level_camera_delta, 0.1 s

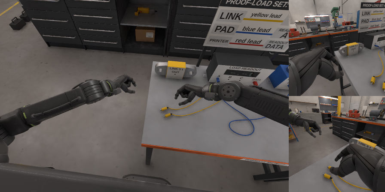R 150 513 327, -57 79 -24, -39 0 92, 12, tips 13 22 104, 13 56 105, 5 36 62, -9 34 55, -18 32 50. L -48 501 385, 63 78 6, -12 18 -98, 11, tips 12 -23 104, 12 -56 105, 6 -36 62, -8 -34 56, -18 -33 50. Base. Head 7 56. Camera 1487, 0 83 56, 100 0 0

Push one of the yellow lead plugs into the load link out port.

R504525502500501500501t500500500i500500500m500500500r500500500l500500500 L500500500500500500501t500500500i500500500m499499500r500500500l500500500 B500500500
